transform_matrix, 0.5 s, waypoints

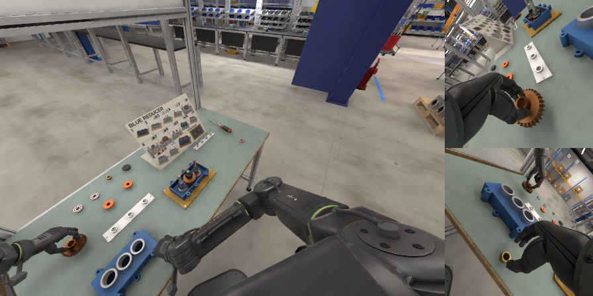R 285 122 913, 0 0 -100, 62 78 -1, 36, tips 13 15 105, 20 64 105, 5 63 105, -8 34 56, -18 33 50. L 445 452 925, 0 0 -100, -79 62 0, 21, tips 12 -21 104, 21 -55 105, 5 -55 105, -9 -35 47, -18 -35 43. Base. Head -20 45. Camera 130 -23 1563, 66 -24 -71, -34 -94 0
right matrix: -0.782 0.623 -0.003 0.285 0.623 0.782 -0.005 0.122 -0.001 -0.005 -1.000 0.913; gripper: 0.036; thumb: 0.013 0.015 0.105; index: 0.020 0.064 0.105; middle: 0.005 0.063 0.105; ring: -0.008 0.034 0.056; little: -0.018 0.033 0.050
left matrix: -0.618 -0.787 0.000 0.445 -0.787 0.618 -0.001 0.452 0.001 -0.001 -1.000 0.925; gripper: 0.021; thumb: 0.012 -0.021 0.104; index: 0.021 -0.055 0.105; middle: 0.005 -0.055 0.105; ring: -0.009 -0.035 0.047; little: -0.018 -0.035 0.043
base: 0.000 0.000 0.000
head: -0.352 0.793

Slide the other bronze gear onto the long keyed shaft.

right matrix: -0.782 0.624 -0.002 0.286 0.624 0.782 -0.004 0.121 -0.001 -0.004 -1.000 0.914; thumb: 0.013 0.014 0.105
left matrix: -0.519 -0.854 -0.001 0.510 -0.854 0.519 -0.005 0.265 0.004 -0.002 -1.000 0.979; gripper: 0.006; thumb: 0.016 -0.053 0.090; index: 0.018 -0.040 0.100; middle: 0.004 -0.039 0.098; ring: -0.009 -0.036 0.047; little: -0.018 -0.034 0.043
